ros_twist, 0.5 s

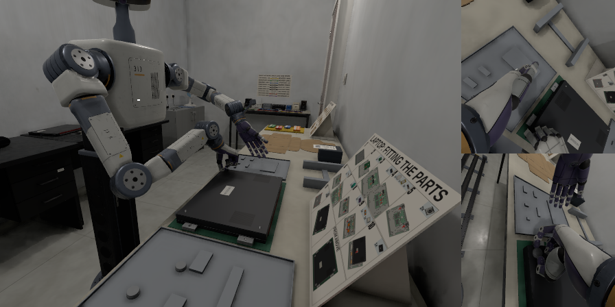R 380 153 21, 2 2 -100, 49 87 3, 4, tips 6 33 108, 27 59 109, 6 45 69, -10 42 63, -22 41 57. L 465 256 111, 30 -81 -50, -54 -58 61, 30, tips 56 -104 74, 27 -143 97, 4 -154 102, -18 -145 97, -40 -123 85. Base. Camera 688 -690 380, -31 90 -30, 94 33 3

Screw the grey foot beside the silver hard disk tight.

right_twist: {linear: {x: 0.000, y: 0.000, z: 0.000}, angular: {x: 0.00, y: 0.00, z: 0.00}}
right_gripper: {position: 0.009}
right_thumb: {thumb_x: -0.011, thumb_y: -0.018, thumb_z: 0.002}
right_index: {index_x: 0.008, index_y: 0.018, index_z: 0.004}
right_middle: {middle_x: 0.000, middle_y: 0.000, middle_z: 0.000}
right_ring: {ring_x: 0.000, ring_y: 0.000, ring_z: 0.000}
right_little: {little_x: 0.000, little_y: 0.000, little_z: 0.000}
left_twist: {linear: {x: 0.000, y: 0.000, z: 0.000}, angular: {x: 0.00, y: 0.00, z: 0.00}}
left_gripper: {position: 0.029}
left_thumb: {thumb_x: 0.000, thumb_y: 0.000, thumb_z: 0.000}
left_index: {index_x: 0.000, index_y: 0.000, index_z: 0.000}
left_middle: {middle_x: 0.000, middle_y: 0.000, middle_z: 0.000}
left_ring: {ring_x: 0.000, ring_y: 0.000, ring_z: 0.000}
left_little: {little_x: 0.000, little_y: 0.000, little_z: 0.000}
cmd_vel: {linear: {x: 0.000, y: 0.000}, angular: {z: 0.000}}
